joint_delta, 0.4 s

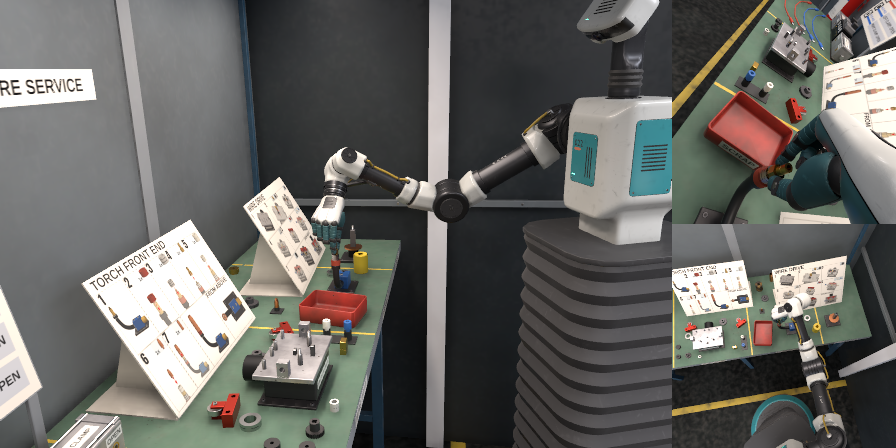R joints 47 21 71 51 -102 -57, 580 -299 152, 0 0 -100, 47 88 0, 3, tips 15 33 125, 16 59 126, 6 44 75, -10 40 66, -21 39 59. Torso joints 456. Base. Camera 775 1044 600, -14 -95 -27, -99 16 -4

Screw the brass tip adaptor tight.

R394481673345600828497t502515495i503485494m500500495r500500495l500500497 B500500500
